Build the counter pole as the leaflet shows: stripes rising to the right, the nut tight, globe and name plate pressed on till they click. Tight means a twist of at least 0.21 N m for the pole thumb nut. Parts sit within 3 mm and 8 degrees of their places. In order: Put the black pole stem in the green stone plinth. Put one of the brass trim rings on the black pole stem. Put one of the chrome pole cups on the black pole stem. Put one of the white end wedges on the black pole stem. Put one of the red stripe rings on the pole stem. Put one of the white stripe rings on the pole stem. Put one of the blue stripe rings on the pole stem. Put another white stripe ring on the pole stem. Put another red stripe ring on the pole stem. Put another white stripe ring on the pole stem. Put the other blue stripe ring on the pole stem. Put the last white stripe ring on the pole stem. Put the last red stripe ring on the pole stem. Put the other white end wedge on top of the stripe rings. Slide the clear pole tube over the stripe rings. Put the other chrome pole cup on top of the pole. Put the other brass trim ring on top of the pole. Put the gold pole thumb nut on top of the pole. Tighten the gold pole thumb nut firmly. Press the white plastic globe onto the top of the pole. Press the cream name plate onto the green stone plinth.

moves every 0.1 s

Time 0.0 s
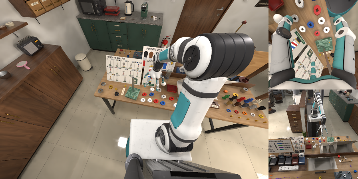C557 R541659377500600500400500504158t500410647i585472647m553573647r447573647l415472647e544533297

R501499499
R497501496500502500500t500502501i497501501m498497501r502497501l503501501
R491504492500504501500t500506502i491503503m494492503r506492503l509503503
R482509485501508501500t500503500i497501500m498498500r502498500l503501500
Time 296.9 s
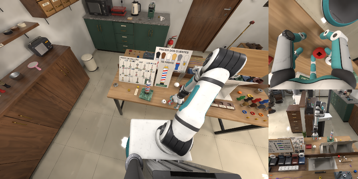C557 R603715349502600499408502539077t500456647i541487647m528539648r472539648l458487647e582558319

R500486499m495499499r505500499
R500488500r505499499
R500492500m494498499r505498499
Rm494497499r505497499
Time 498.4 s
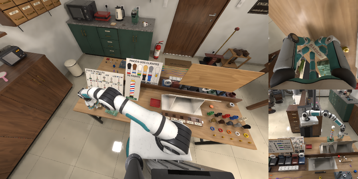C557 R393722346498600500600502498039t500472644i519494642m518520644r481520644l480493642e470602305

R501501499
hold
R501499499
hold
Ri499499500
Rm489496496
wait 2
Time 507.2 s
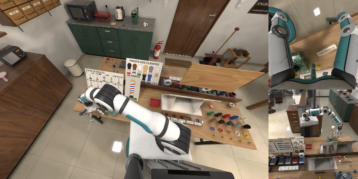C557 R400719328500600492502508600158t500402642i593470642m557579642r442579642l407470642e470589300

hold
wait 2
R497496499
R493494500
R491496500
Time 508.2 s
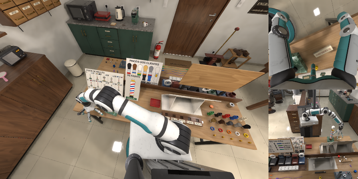C557 R396718329500600492502508600158t500402642i593470642m558579642r442580642l407470642e469592299

hold
hold
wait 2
R501504499
R501510499
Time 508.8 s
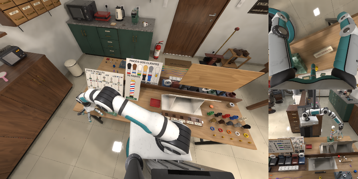C557 R396720329500600492503508600158t500402642i593470642m558579642r442580642l407469642e469593299

R501516499499500501500
R501519500
R502516500
R501510499
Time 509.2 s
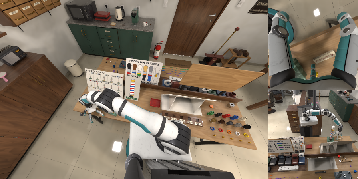C557 R396727329499600491502509600158t500402642i593470642m558579642r442580642l407469642e468599300

R501504499
hold
hold
Rt500503502r502497502l501501501
Rt500506504i497501502m498497502r504495504l505502503
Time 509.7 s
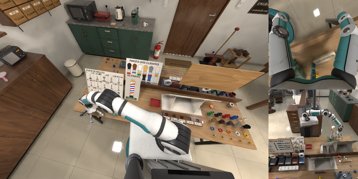C557 R396728329499600491502509600158t500404643i593470642m558579642r443578643l407470642e468600300

hold
Rt500504502l505502503
Ri497501502m498498502
Ri497501502r501499500
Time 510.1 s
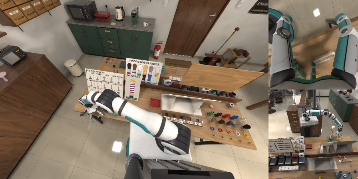C557 R396728329499600491502509600158t500409646i589471644m555576644r445575646l413472646e468600300

Rm498498502r501499500
Rm499498501r503496502l504501502
Rt500504502i493502503m496493503r506491504l509503504
Rt500509503i486504505m492488505r510487505l515505505
Rt500499500i500499500m500501500r499502499l497499498
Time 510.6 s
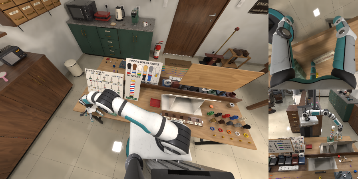C557 R396728329499600491502509600158t500413647i582473648m552570647r448570648l421474649e468600300

Rr497505498
Ri508498497m502507498r497507497
Rt500498499r498505498
Rm501501500
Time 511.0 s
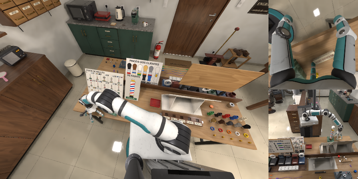C557 R396728329499600491502509600158t500409646i586472646m554575646r446575645l414472646e468600300

Rt500505501i495502501m498496501r503496501l505501501
Rt500507501i491503501m496493501r504494502l507502501
Ri494502501r504493502
Ri495501500m499500500r501498501l505502500
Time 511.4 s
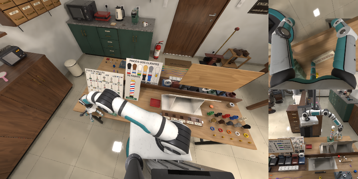C557 R396728329499600491502509600157t500416647i579475647m552569646r448571646l421474647e468600300

Rt500502499m500502500
hold
Rt500503500r501500500
Rt500500501i496501501m496495502r504496502l505501501
Rt500502502i494502502m494493503r505494503l507502502
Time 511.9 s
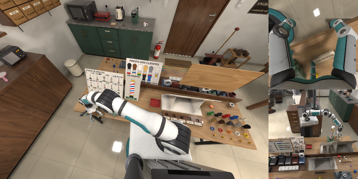C557 R396728329499600491502509600156t500418647i576475647m552571646r448571647l424475647e468600300

Rt500503501i493502501m494492502r506493502l508502501
Ri495502501l505502501
Rm495496501r506495502
hold
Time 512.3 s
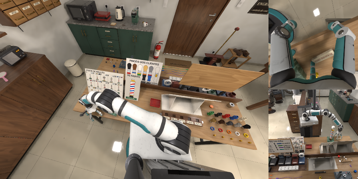C557 R396728329499600491502509600148t500421648i570477648m551565648r448567647l431478648e468600300

hold
Rt500498499i508498498m497501499r504498499l492497498
Rm496501499r505498499
Rt500498499m495501499r506498499
